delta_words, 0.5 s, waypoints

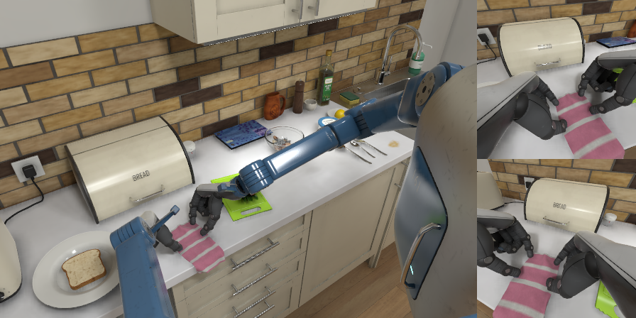R -143 834 810, -38 87 -31, -63 1 78, 22, tips 21 36 176, 21 97 178, 9 62 105, -14 57 94, -30 56 85. L -220 833 744, 41 87 27, 60 -3 -80, 25, tips 21 -34 177, 22 -99 178, 9 -62 106, -14 -58 93, -30 -56 84. Camera 1765, -1 58 82, 100 2 0

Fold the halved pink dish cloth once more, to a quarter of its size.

R right 1 down 4 away 1 tipaway 0 open 1t497499500i499500500m500500499r500500500l500500500 L right 6 down 7 away 4 tipaway 1 ccw 1 open 7t500500500i497487501m500500499r500500499l500500500
